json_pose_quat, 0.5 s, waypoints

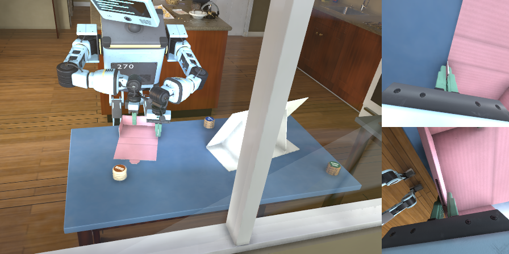R 488 -38 21, 3 -1 -100, 98 -21 3, 9. L 604 63 15, 1 0 -100, -21 -98 0, 1. Base. Camera 1890 -167 882, -81 25 -53, 24 97 8
{"right": {"position": [0.488, -0.038, 0.021], "rotation": [0.013, 0.779, 0.627, 0.010], "gripper": 0.009}, "left": {"position": [0.604, 0.063, 0.015], "rotation": [0.001, 0.994, -0.105, 0.003], "gripper": 0.001}, "base": [0.000, 0.000, 0.000]}

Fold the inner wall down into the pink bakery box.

{"right": {"position": [0.489, -0.037, 0.020], "rotation": [0.007, 0.778, 0.628, 0.006], "gripper": 0.006}, "left": {"position": [0.603, 0.063, 0.015], "rotation": [0.001, 0.994, -0.106, 0.001], "gripper": 0.003}}
